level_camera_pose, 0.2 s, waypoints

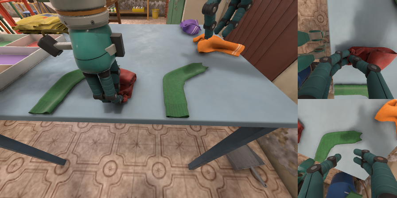R 161 81 291, 0 100 0, 87 0 50, 30, tips 0 -24 145, 12 23 147, -12 23 146. L -82 187 176, 0 100 2, 3 -2 100, 0, tips 0 10 145, 12 -2 147, -12 -4 146. Base. Head 0 49. Camera 214, 0 75 66, 100 0 0
R540520323500600500587500550030t500500500i500500500m500500500 L479547294500600502503498600000t500500500i500500500m500500500 B500500500 E500500

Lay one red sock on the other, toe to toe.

L479544295500600499503501600000t500492497i500507497m500505497
